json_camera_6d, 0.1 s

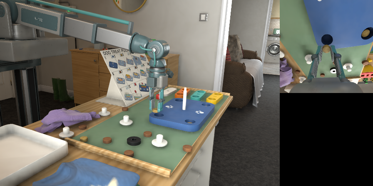R 65 55 974, -2 96 27, 81 17 -57, 25. Camera 389, 1 -96 -27
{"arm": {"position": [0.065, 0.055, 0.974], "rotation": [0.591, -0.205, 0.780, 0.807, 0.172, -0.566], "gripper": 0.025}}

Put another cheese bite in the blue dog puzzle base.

{"arm": {"position": [0.081, 0.055, 0.987], "rotation": [0.591, -0.209, 0.779, 0.807, 0.172, -0.566], "gripper": 0.022}}
